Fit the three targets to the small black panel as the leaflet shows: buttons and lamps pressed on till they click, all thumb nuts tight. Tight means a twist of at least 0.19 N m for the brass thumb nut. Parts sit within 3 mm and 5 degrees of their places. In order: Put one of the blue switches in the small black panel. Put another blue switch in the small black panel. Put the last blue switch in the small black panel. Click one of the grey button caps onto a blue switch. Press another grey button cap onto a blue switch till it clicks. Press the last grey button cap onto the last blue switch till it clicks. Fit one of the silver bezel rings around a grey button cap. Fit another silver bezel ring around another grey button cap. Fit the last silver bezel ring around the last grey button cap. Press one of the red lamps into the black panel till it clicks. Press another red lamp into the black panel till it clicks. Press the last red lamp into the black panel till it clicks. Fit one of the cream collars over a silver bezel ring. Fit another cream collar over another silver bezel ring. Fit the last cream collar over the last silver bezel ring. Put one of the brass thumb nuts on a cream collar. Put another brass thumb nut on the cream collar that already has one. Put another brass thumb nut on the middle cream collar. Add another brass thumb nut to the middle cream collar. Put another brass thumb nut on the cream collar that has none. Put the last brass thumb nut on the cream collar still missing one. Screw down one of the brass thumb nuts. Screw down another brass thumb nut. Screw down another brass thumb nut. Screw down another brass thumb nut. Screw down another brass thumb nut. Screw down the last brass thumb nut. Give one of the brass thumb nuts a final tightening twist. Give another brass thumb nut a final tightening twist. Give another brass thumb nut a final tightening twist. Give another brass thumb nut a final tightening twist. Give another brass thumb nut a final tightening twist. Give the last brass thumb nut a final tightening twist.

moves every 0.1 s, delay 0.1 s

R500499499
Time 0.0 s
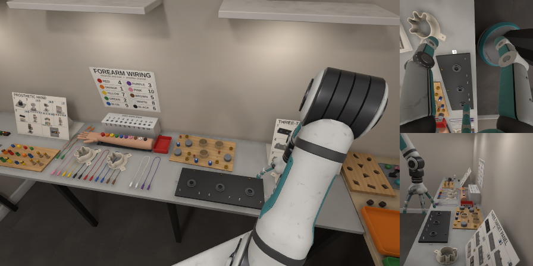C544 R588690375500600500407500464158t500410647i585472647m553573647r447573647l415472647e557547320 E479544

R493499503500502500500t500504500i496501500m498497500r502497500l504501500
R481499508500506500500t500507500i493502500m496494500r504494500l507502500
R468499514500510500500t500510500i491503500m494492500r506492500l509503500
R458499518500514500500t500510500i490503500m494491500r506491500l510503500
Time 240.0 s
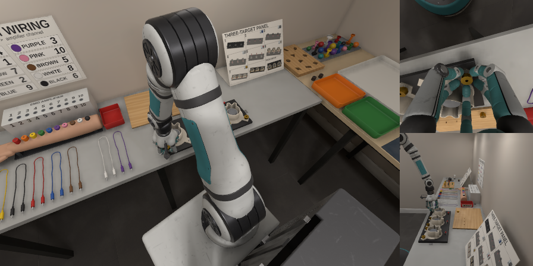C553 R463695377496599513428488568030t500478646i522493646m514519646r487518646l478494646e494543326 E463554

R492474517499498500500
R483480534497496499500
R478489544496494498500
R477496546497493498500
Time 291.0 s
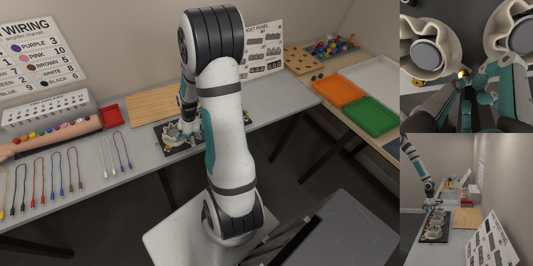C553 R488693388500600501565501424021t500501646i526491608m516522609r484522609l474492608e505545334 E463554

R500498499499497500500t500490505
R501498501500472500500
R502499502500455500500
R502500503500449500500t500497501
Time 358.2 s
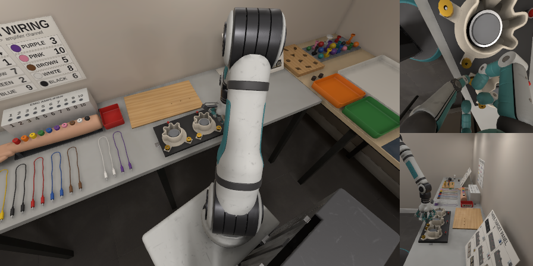C553 R530687407500600499559501581020t500500647i526491608m516522609r484522609l474492608e524548340 E463554

R503500501501449500500
R503499501500450500500
R503499501500450500500
R503499500500449500500
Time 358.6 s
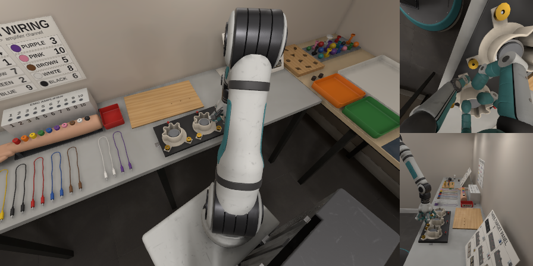C553 R531687408500600500488500599020t500500647i526491608m516522609r484522609l474492608e525548341 E463554

R503500500500449500500
R503500501500450500500
R503499501500450500500
R503499500500449500500
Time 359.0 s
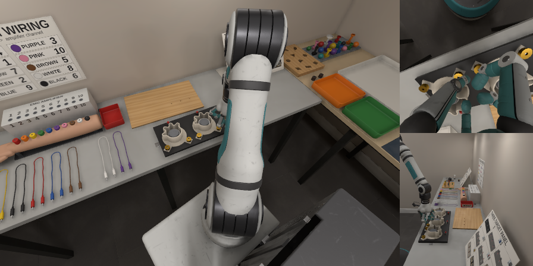C553 R532687409500600499417500556020t500500647i526491608m516522609r484522609l474492608e525549341 E463554

R503499500501449500500
R503500501501449500500
R503499501500448500500
R503500501500448500500
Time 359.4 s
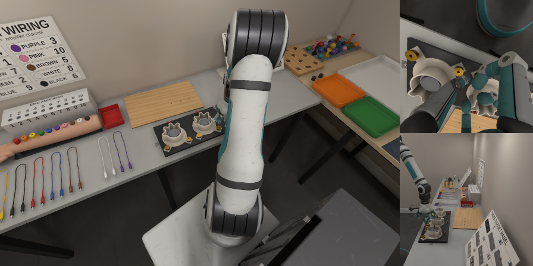C553 R533687409500600500402500483020t500500647i526491608m516522609r484522609l474492608e526549342 E463554

R504500501500447500500
R504500500500447500500
R503500500500453500500
R502500500501461500500
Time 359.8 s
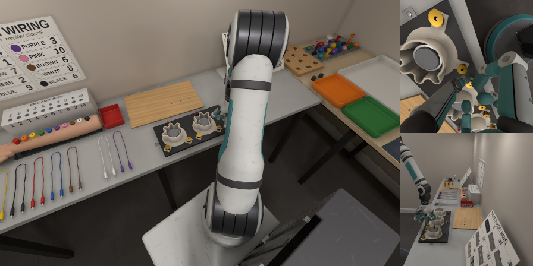C553 R535688410500600499435500424020t500500647i526491608m516522609r484522609l474492608e526550342 E463554

R502505500501475500500
R502510500500490500500
R502509500
R501503499500500500500
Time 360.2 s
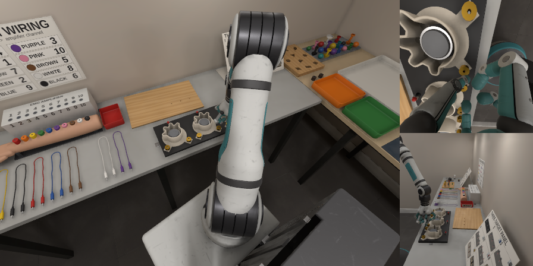C553 R535691411500600500460500408020t500500647i526491608m516522609r484522609l474492608e527552344 E463554

hold
hold
R500503499
R499507499500503500500
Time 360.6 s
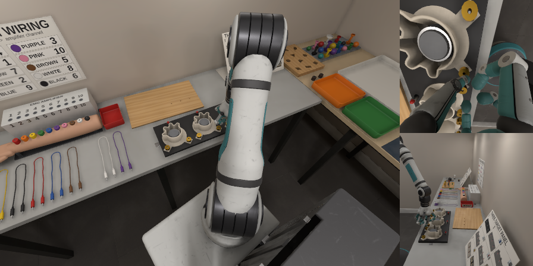C553 R536691411500600500460500408020t500500647i526491608m516522609r484522609l474492608e527552345 E463554

R498506500500520500500
R497503500500540500500
R497503500500550500500
R497503501500551500500
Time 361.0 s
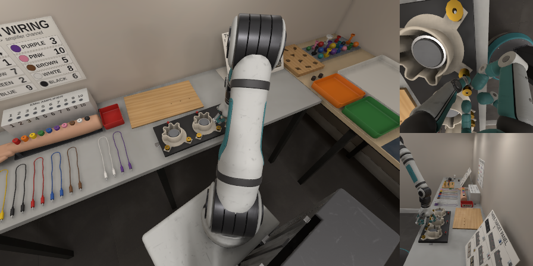C553 R535693411500600500428500430021t500502646i526491608m516522609r484522609l474492608e526553346 E463554

R497503502500552500500t500497502
R498503503500552500500
R499503503500552500500
R499503503500553500500t500496502
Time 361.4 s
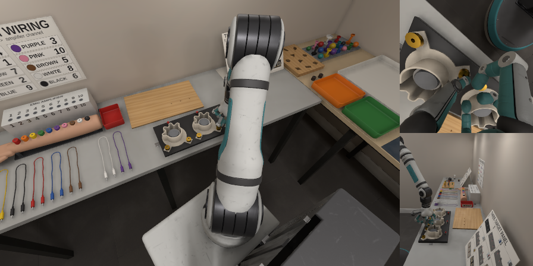C553 R535693413500600500400500509022t500502645i526491608m516522609r484522609l474492608e526553347 E463554

R500503503500554500500t500495503
R501503503500554500500
R502503502500554500500t500495503
R503503502500554500500t500494503
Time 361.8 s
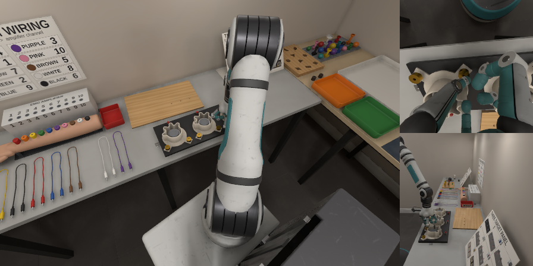C553 R535693414500600500430500571021t500502646i526491608m516522609r484522609l474492608e527554347 E463554

R504503501500554500500
R504503500500554500500
R504503499500555500500t500493503
R504503498500555500500
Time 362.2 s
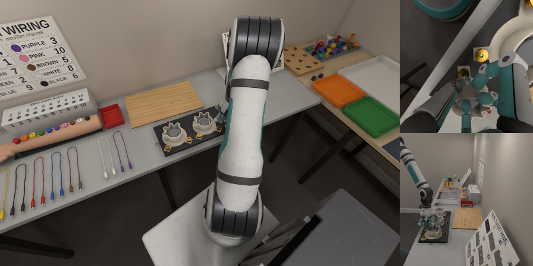C553 R536693415500600500502500600021t500502646i526491608m516522609r484522609l474492608e527554347 E463554

R504503497500554500500
R504503496500554500500t500493504
R503503495500554500500
R503503495500554500500
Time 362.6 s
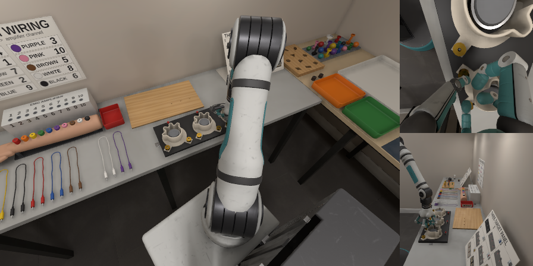C553 R538693414500600500573500568021t500501646i526491608m516522609r484522609l474492608e528554347 E463554

R502503494500554500500t500492504
R501503494500554500500
R500503494499554500500t500492504
R499503494499553500500
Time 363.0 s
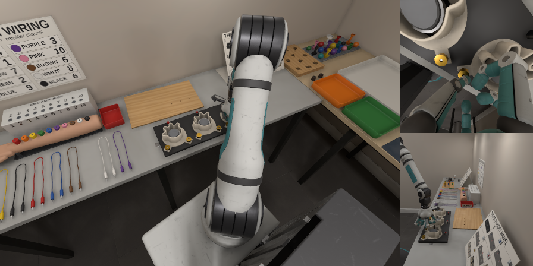C553 R538693413500600501600500495021t500501646i526491608m516522609r484522609l474492608e528553346 E463554

R498503494500552500500
R497503494500552500500
R496503495500552501500t500491505
R496503496500552501500
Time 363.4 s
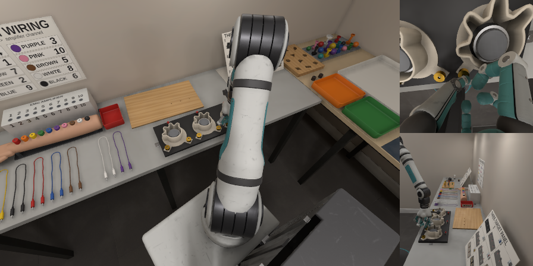C553 R538693411500600500568500426021t500501646i526491608m516522609r484522609l474492608e528553345 E463554

R496503496499550500500
R496501497499534500500t500490505
R497498498
R499498500500486500500
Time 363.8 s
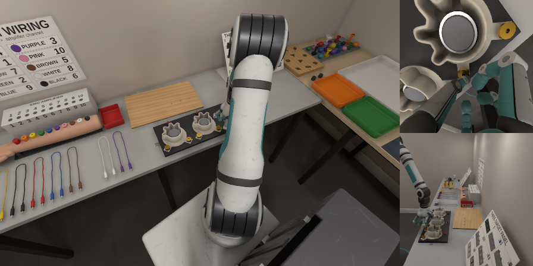C553 R537692410500600500516500401021t500499647i526491608m516522609r484522609l474492608e527552345 E463554

R502499501500463500500
R503500501500451500500
R503500501500449500500t500497502
R503500502500448500500t500498501
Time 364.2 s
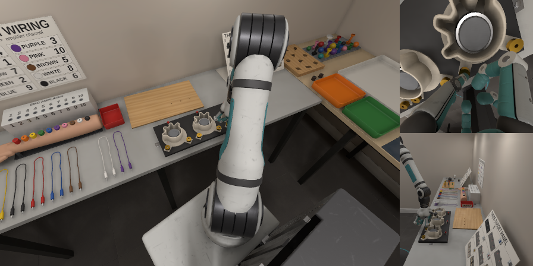C553 R537692411500600500564500423024t500494649i526491608m516522609r484522609l474492608e528552345 E463554

R502500502500448501500
R501501503500448501500
R501500503500447500500t500499500
R500500503501446500500t500500499
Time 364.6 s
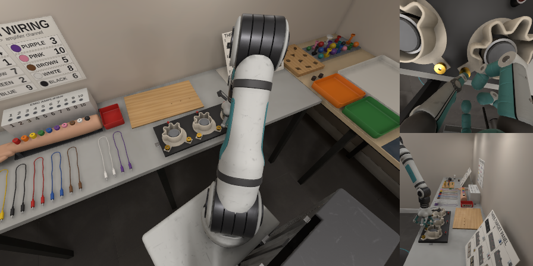C553 R538692412500600499599500490024t500494650i526491608m516522609r484522609l474492608e528553346 E463554

R499500503501446500500t500502499
R499500503501447500500t500504498
R498500503500447500500t500503499
R497499502500446500500t500505498
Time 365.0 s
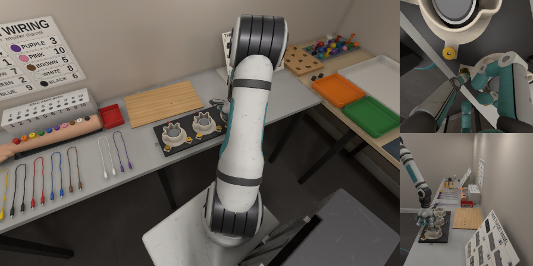C553 R538692414500600500570500572022t500497648i526491608m516522609r484522609l474492608e528554346 E463554

R497499501500446500500
R497499500500447500500t500502499
R497499499500447500500
R496499498500446500500
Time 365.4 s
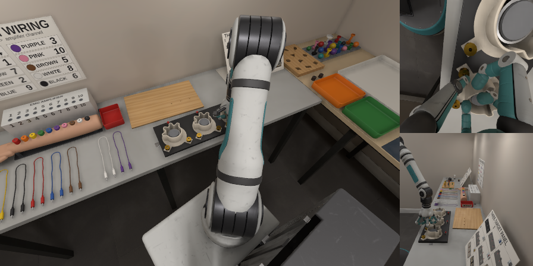C553 R536692414500600500507500600020t500500647i526491608m516522609r484522609l474492608e527554347 E463554

R496499498500446500500
R497499497500447500500
R498499497500447500500
R498499497500462501500
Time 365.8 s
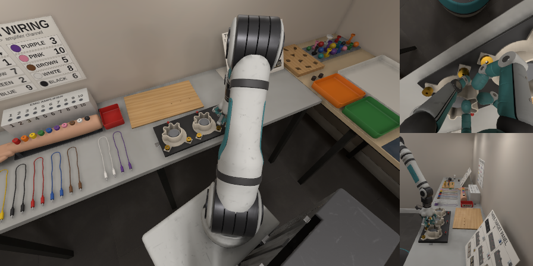C553 R535692414500600500433500574020t500500647i526491608m516522609r484522609l474492608e527554346 E463554

R499499498500484501500
hold
hold
R500499498501478500500
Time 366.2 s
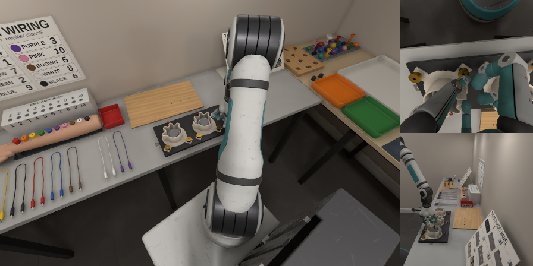C553 R534692413499600499417500556020t500500647i526491608m516522609r484522609l474492608e527553346 E463554

R499499496501456500500
R499499495500448500500
R500499495500448500500
R501499495500448500500
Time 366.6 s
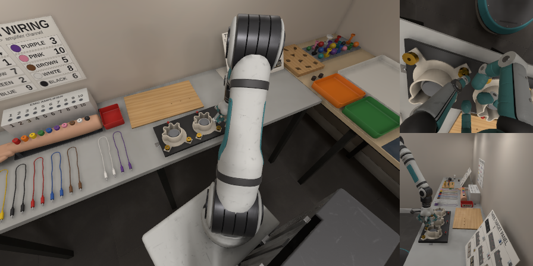C553 R534692412500600500400500498020t500500647i526491608m516522609r484522609l474492608e526553346 E463554

R502499496500449500500
R502499496500449500500
R502499496501449500500
R503500497501451500500
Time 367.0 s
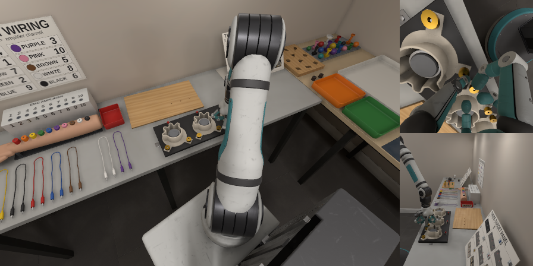C553 R535692411500600500430500429020t500500647i526491608m516522609r484522609l474492608e527552345 E463554

R502502498500468500500
R501505499500490500500
R499504500500517500500
R498503499500540500500
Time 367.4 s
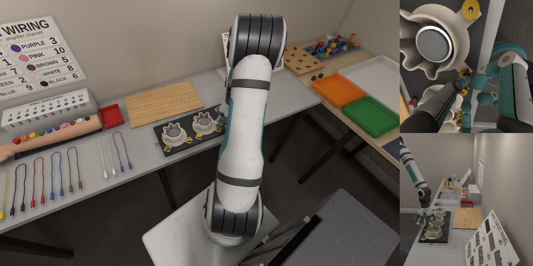C553 R535693411500600500458500409021t500502646i526491608m516522609r484522609l474492608e527553345 E463554

R497503500500550500500t500497501
R497503501500552500500
R497503502500553500500t500496502
R497503502500553500500
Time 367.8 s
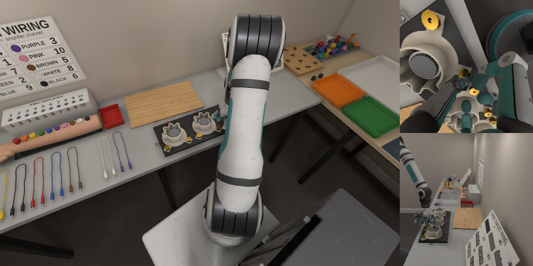C553 R535693412500600500408500460021t500502645i526491608m516522609r484522609l474492608e526553346 E463554

R498503502500552501500
R499503503500553501500t500496503
R500503503499555500500t500496503
R501503503499555500500t500495503
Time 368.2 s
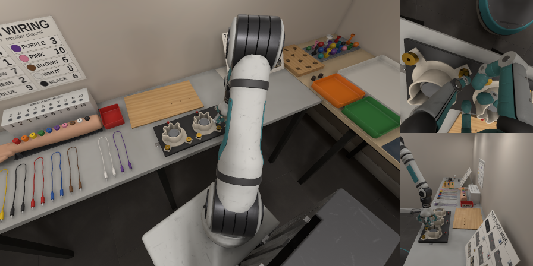C553 R534693413500600500407500536021t500502646i526491608m516522609r484522609l474492608e526554347 E463554

R502504502500555500500
R503504501500555500500
R503504501500555500500t500494503
R504504500500555500500
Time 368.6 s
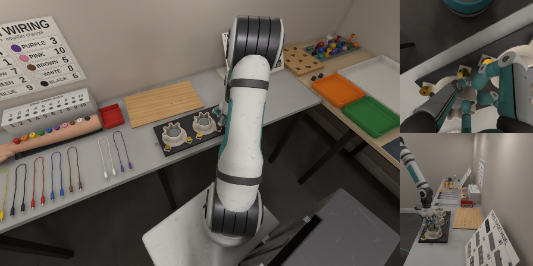C553 R535693414500600500461500592021t500502646i526491608m516522609r484522609l474492608e527554347 E463554

R504504499500555500500t500493503
R504504498500555500500
R504503498500554500500t500492504
R504503497500554500500
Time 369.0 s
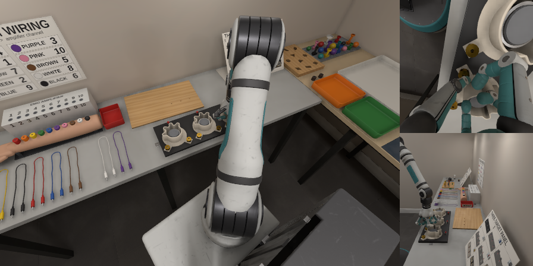C553 R537693415500600500548500588021t500501645i526491608m516522609r484522609l474492608e528554347 E463554

R503503496500555500500
R502504494499555500500t500493504
R502504494499555501500t500492504
R501504494500555500500
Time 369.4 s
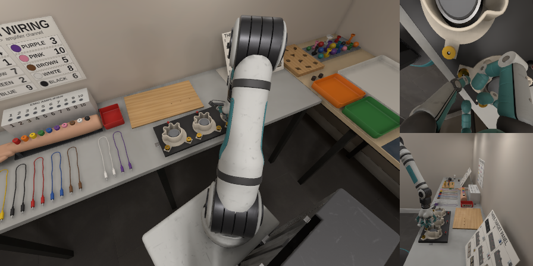C553 R538693414500600500593500536021t500501646i526491608m516522609r484522609l474492608e528554347 E463554

R500504493500554500500
R499504493499553500500
R498504494499553500500t500491505
R497504494500553500500
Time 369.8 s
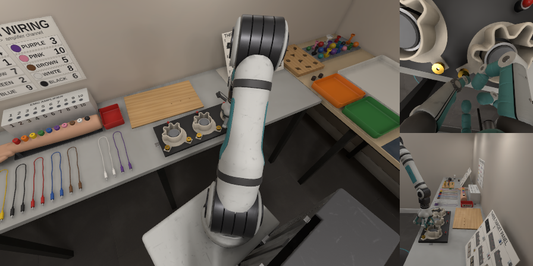C553 R538693412500600500591500460021t500501646i526491608m516522609r484522609l474492608e528553346 E463554

R497504495500552500500
R496504495499552500500t500490505
R495504496499552501500
R496502497500538500500t500490505
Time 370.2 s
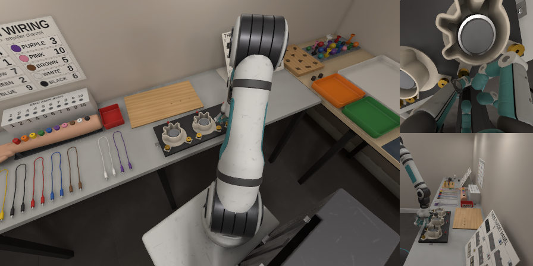C553 R537693411500600500538500407021t500501646i526491608m516522609r484522609l474492608e528553346 E463554

R497499498500516500500
R499498499500489500500t500490505
R502499501500465500500t500491504
R503500501500452500500t500492503
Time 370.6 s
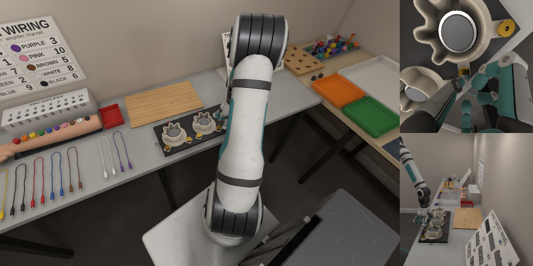C553 R537692410500600500530500405023t500496649i526491608m516522609r484522609l474492608e528552345 E463554

R503500502500449501500t500494502
R502501502500449501500t500496501
R502501502500449500500t500499500
R501501502500449500500
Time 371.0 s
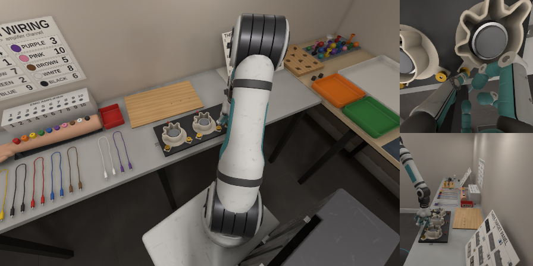C553 R538692411500600500587500451025t500493650i526491608m516522609r484522609l474492608e528553345 E463554

R500501503500448500500
R500501503500447500500
R499500503500446500500t500500501
R498500502500446500500t500501500
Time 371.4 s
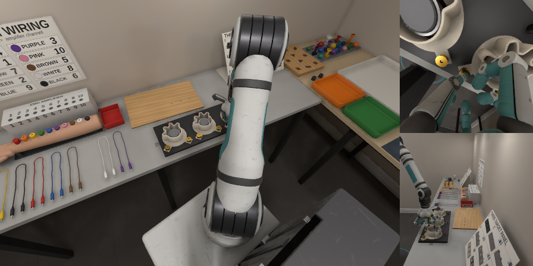C553 R538692413500600500596500527024t500494649i526491608m516522609r484522609l474492608e528554346 E463554

R498500502501456500500t500503499
R499500500500477500500t500503498
R500500500500494500500t500504498
Rt500504498
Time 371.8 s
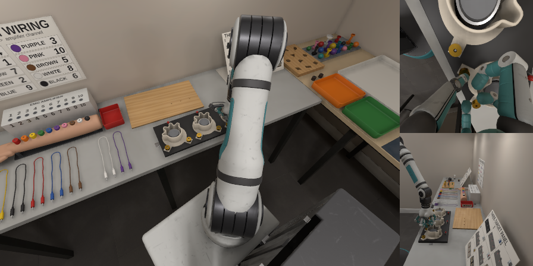C553 R538692414500600500571500571021t500498648i526491608m516522609r484522609l474492608e528554346 E463554

Rt500502499
R500499499500490500500
R498499500500469500500
R497499500500453500500
